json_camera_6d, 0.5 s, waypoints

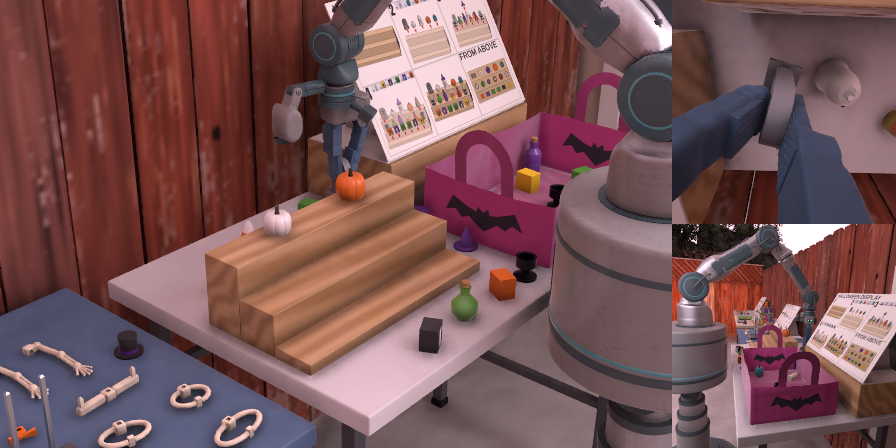R 3 -97 1901, 1 90 43, -84 24 -49, 13. Base. Camera 861, -1 -90 -43
{"arm": {"position": [0.003, -0.097, 1.901], "rotation": [0.549, 0.358, -0.755, -0.836, 0.242, -0.493], "gripper": 0.013}, "base": [0.000, 0.000, 0.000]}

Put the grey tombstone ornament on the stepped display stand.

{"arm": {"position": [-0.053, -0.130, 1.745], "rotation": [0.075, 0.431, -0.899, -0.997, 0.042, -0.063], "gripper": 0.000}, "base": [0.000, 0.000, 0.000]}
